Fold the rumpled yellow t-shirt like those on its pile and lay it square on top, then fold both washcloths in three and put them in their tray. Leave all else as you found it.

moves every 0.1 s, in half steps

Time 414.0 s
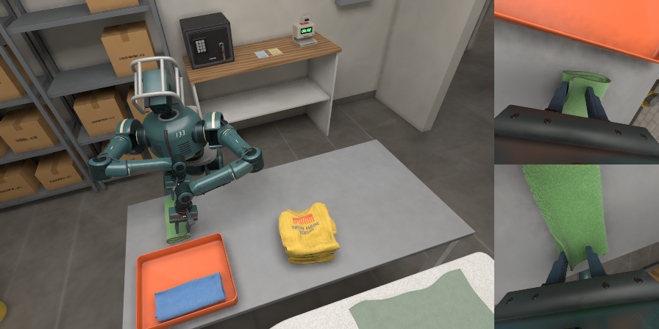C543 R396749466477597493407476473034e338679449 L410749419479597488407476473035e488688459

R505504503508500472500 L504502501510500471500
R506504501510500471500 L506502501510500471500
R508502500509500475500 L508500500508500473500
R515500503505500485500 L515502505505500485500
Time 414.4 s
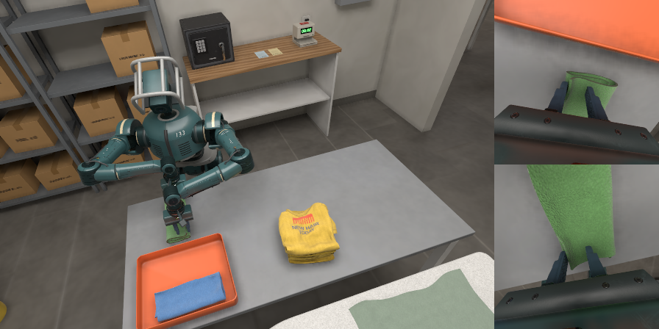C543 R397749466498600499404498472034e326683449 L411749419499600495404498472035e478685455

R522500507 L523500509
R531500509 L528498508e526490513
R533498509 L530498507500502500500
R527496508500504500500 L527496508502504500500
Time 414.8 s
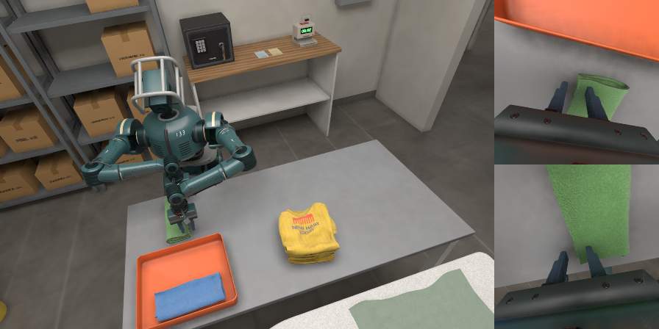C543 R403749468500600500404500472034e331684448 L417749421501600495404500473035e483683457

R520492508500508500500 L522492507502508500500
R514482507500514500500 L515480505502514500500
R512474506500522500500 L510472506504522501500
R506474501500526500500 L505474503504526501500
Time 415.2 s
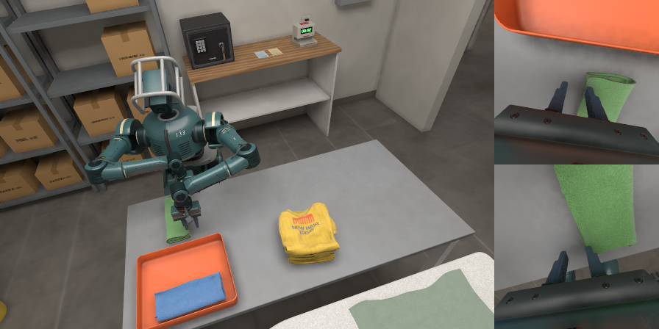C543 R407745469500600500401500483034e335681449 L420745422501600497401500483035e486682459

R500480500500530498500 L501480498504530501500
R496484499497534497500 L497486497504534501500
R492486500497536497500 L493488496505536503500
R489486498498536499500 L488488494505536503500
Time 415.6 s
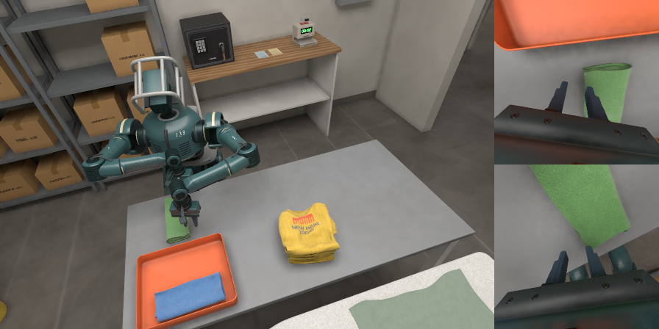C543 R406741469502600498400502508034e333678449 L420741422499600500400499509035e486682459

R487488497496536499500 L487490495505536503500
R483490498496536499500e483478506 L486492493505536503500
R483492498497536497500e481480506 L486492491505536503500
R483492496497536497500 L486494491505536503500
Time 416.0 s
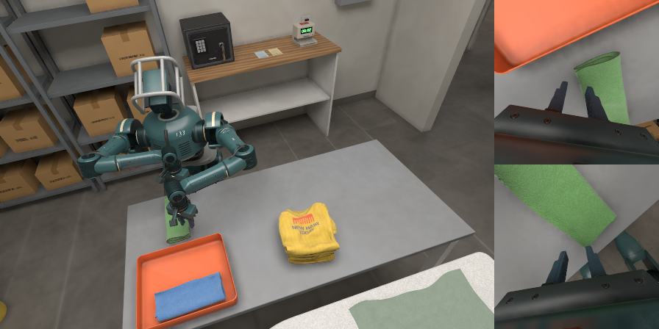C543 R403739469503600495407504536034e330674450 L417739420497600505407496536035e482683457

R483496496498536499500 L486496493504536501500
R485500495497534497500 L486498493503534503500
R485500495497532497500 L486500493503532503500
R485500495497532497500 L487500495503532503500
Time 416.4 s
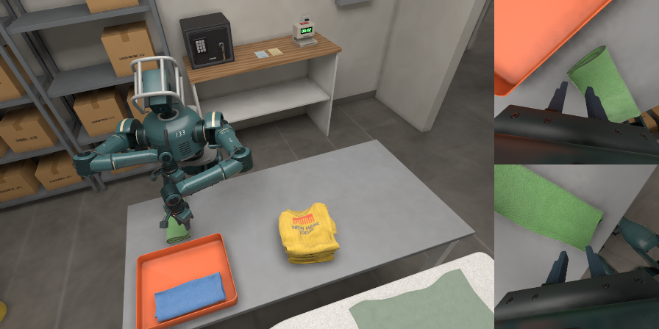C543 R399739468503600492420507559034e326672451 L414739418497600508420493559035e479684455

R487502495499532496500 L484500493501532506500
R487502495499532496500 L486502493501532506500
R485504495497532497500 L488504491503532503500
R485506497497530495500 L488506491503532503500
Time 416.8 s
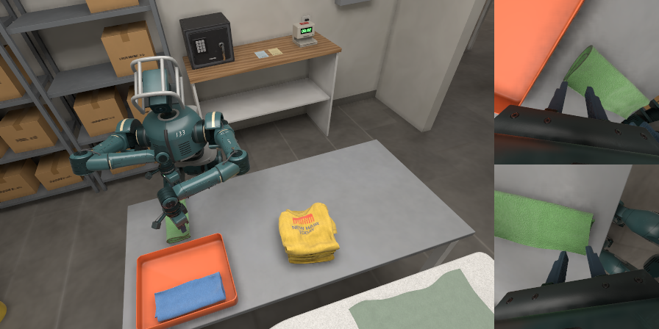C543 R396739467504599490435510575034e322672452 L411739417496599511435489575035e475685453

R485506497499530494500 L486506493501530506500
R485506495499532496500 L487506495501530506500
R485508495497532497500 L487508495501532504500
R485510495497532497500e491492506 L485510495501532504500
